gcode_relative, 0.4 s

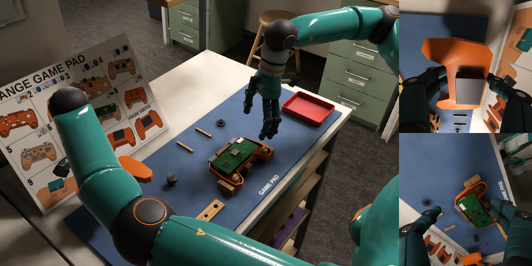R 496 -139 116, 7 12 -99, -86 51 0, 91, tips 0 -54 145, 12 54 147, -12 54 147. L 671 229 80, -1 -11 -99, 100 -4 0, 65, tips 0 45 145, 12 -38 146, -12 -38 147. Base. Camera 147 525 720, 47 -58 -66, -78 -63 0

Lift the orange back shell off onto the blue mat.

T1 G91 G1 X0.0 Y0.0 Z0.0 A0.0 B0.0 C0.0 S91.1
T2 G91 G1 X0.4 Y1.3 Z-40.7 A0.0 B0.0 C0.0 S50.3
